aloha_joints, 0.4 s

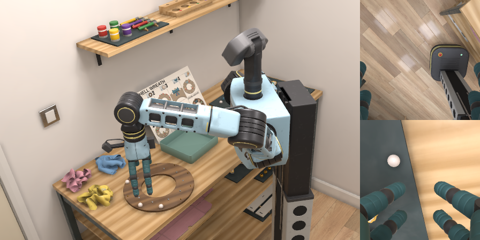R joints -51 13 89 89 56 -89 -112, -83 -653 96, 8 -11 -99, 85 53 1, 30, tips 18 -23 131, 19 23 131, -19 23 131, -19 -23 131. L joints -17 141 28 76 -43 102 -78, 451 356 525, 0 0 -100, 0 -100 0, 112, tips 19 66 131, 19 -66 131, -19 -66 131, -19 66 131. Torso joints 773. Base. Camera 343 1248 1242, -2 -85 -53, -99 8 -10
[-0.303, 2.457, 0.494, 1.327, -0.756, 1.775, -1.361, 1.00, 0.019, 0.066, 0.131, 0.019, -0.066, 0.131, -0.019, -0.066, 0.131, -0.019, 0.066, 0.131, -0.894, 0.224, 1.552, 1.555, 0.969, -1.558, -1.953, 0.27, 0.018, -0.023, 0.131, 0.019, 0.023, 0.131, -0.019, 0.023, 0.131, -0.019, -0.023, 0.131, 0.773, 0.000, 0.000, 0.000]

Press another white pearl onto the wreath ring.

[-0.303, 2.458, 0.494, 1.324, -0.756, 1.776, -1.362, 1.00, 0.019, 0.066, 0.131, 0.019, -0.066, 0.131, -0.019, -0.066, 0.131, -0.019, 0.066, 0.131, -0.862, 0.248, 1.592, 1.356, 0.933, -1.498, -2.163, 0.27, 0.018, -0.024, 0.131, 0.019, 0.023, 0.131, -0.019, 0.023, 0.131, -0.019, -0.023, 0.131, 0.772, 0.000, 0.000, 0.000]
